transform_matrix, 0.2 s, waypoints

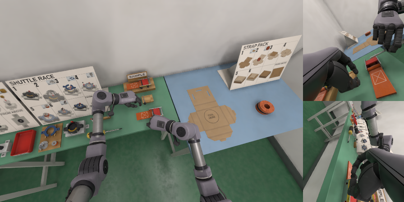R 430 -67 49, 55 5 -84, 19 96 19, 3, tips 15 33 108, 22 57 110, 5 45 63, -12 42 56, -28 39 51. L 546 14 73, -3 -40 -91, -18 90 -39, 4, tips 15 -33 125, 22 -60 125, 5 -43 74, -11 -40 66, -27 -38 60. Base. Head -11 63. Camera 222 -12 741, 45 -9 -89, -19 -98 0
right matrix: -0.816 0.189 0.545 0.430 0.260 0.964 0.055 -0.067 -0.516 0.186 -0.836 0.049; gripper: 0.003; thumb: 0.015 0.033 0.108; index: 0.022 0.057 0.110; middle: 0.005 0.045 0.063; ring: -0.012 0.042 0.056; little: -0.028 0.039 0.051
left matrix: -0.984 -0.176 -0.034 0.546 -0.147 0.904 -0.402 0.014 0.102 -0.391 -0.915 0.073; gripper: 0.004; thumb: 0.015 -0.033 0.125; index: 0.022 -0.060 0.125; middle: 0.005 -0.043 0.074; ring: -0.011 -0.040 0.066; little: -0.027 -0.038 0.060
base: 0.000 0.000 0.000
head: -0.189 1.099

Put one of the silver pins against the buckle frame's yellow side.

right matrix: -0.824 0.179 0.537 0.398 0.268 0.959 0.093 -0.063 -0.498 0.220 -0.839 0.041; gripper: 0.000; thumb: 0.017 0.039 0.106; index: 0.022 0.051 0.107; ring: -0.011 0.041 0.057; little: -0.027 0.039 0.053
left matrix: -0.984 -0.177 -0.030 0.549 -0.151 0.905 -0.397 -0.025 0.097 -0.386 -0.917 0.070; index: 0.021 -0.060 0.125; middle: 0.005 -0.043 0.075
head: -0.178 1.101
